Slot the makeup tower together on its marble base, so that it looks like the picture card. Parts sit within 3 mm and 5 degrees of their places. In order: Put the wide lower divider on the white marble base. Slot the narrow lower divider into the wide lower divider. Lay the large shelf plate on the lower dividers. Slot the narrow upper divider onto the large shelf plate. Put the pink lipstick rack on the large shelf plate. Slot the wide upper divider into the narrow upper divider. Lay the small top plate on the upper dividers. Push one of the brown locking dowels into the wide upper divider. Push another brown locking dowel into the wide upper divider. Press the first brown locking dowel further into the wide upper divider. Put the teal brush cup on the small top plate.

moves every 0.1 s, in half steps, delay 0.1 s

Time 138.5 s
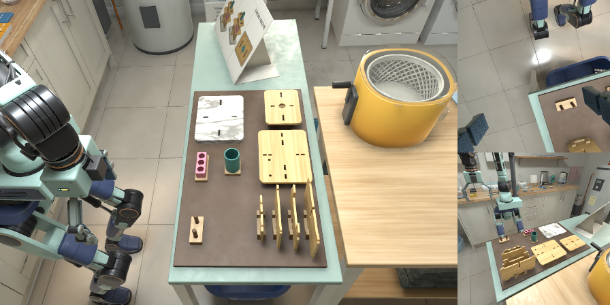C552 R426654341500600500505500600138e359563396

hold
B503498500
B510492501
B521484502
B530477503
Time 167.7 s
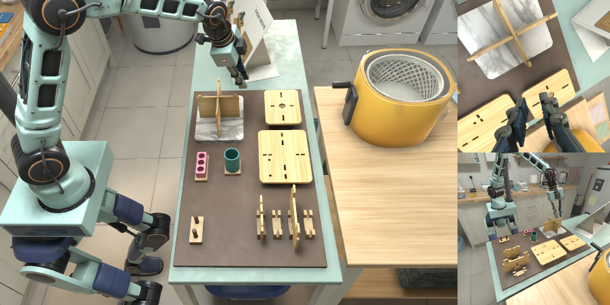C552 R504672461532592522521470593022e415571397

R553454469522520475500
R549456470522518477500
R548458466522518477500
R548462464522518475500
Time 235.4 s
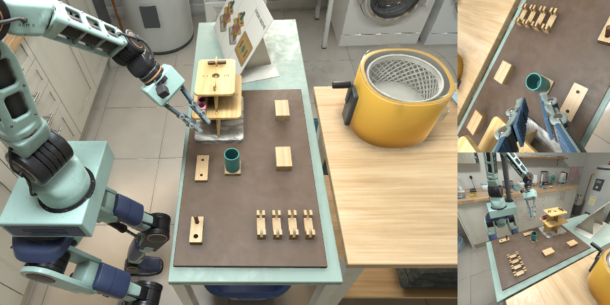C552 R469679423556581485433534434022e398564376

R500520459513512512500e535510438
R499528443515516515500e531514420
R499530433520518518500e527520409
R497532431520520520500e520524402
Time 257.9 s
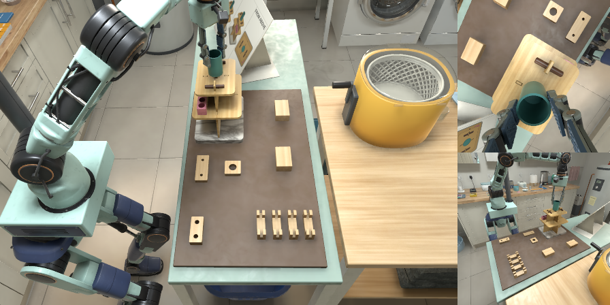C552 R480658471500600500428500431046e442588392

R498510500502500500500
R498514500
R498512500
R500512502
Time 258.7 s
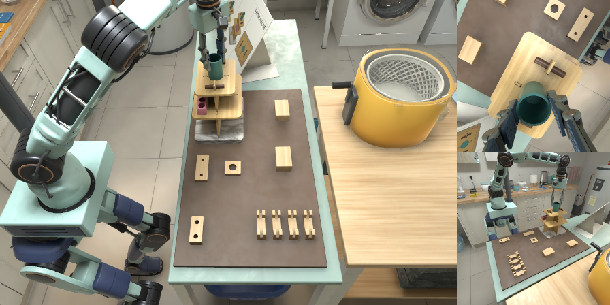C552 R479662472501600501428501431046e443588392

R500502500500500500518
hold
hold
hold
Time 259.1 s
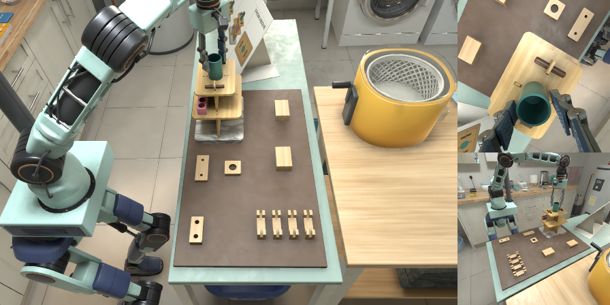C552 R479663472500600500428501431061e443588392

hold
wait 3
R500468500
R497436496500500500510
R481422485
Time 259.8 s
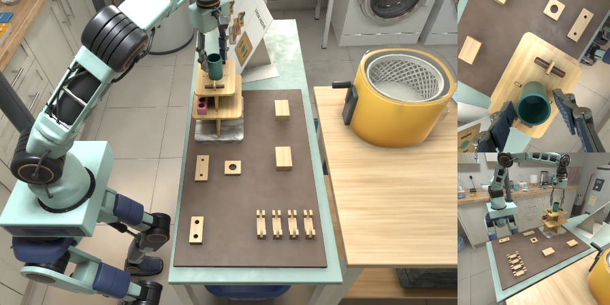C552 R479658472501600501427501431064e441586392

R464426470500500500526
R444440452e450454453
R434462444500500500519e442452442
R443474448498500500500
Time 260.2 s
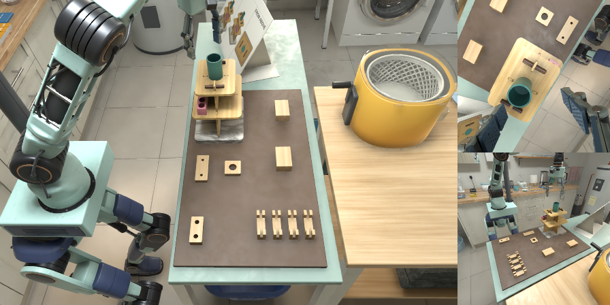C552 R472645466501600501428501431090e434579386

R457480459
R477490478
hold
hold
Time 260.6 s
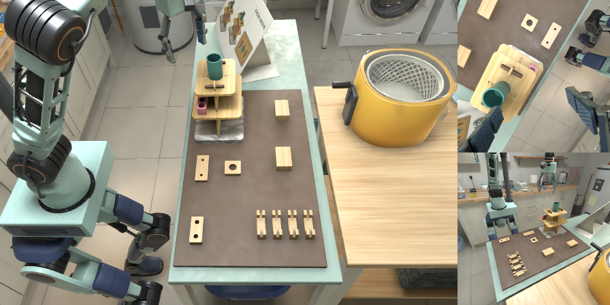C552 R462640457501600501428502431100e423572378

hold
hold
hold
hold
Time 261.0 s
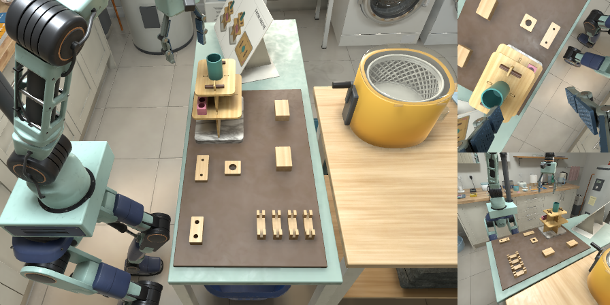C552 R462640457501600500428501431100e423572378

hold
hold
hold
hold
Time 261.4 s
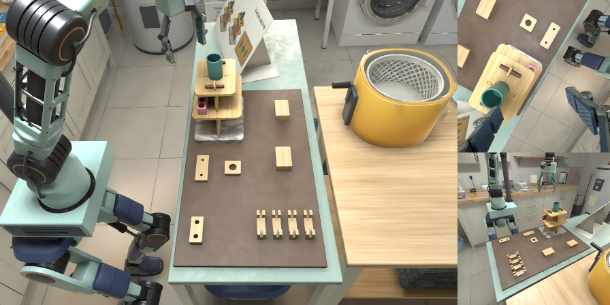C552 R462640457501600500428501431100e423572378

hold
hold
hold
hold
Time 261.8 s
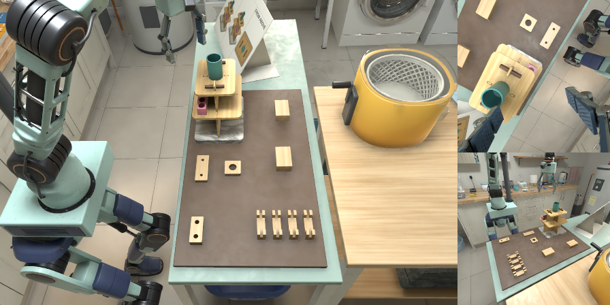C552 R462640457501600500428501431100e423572378

done
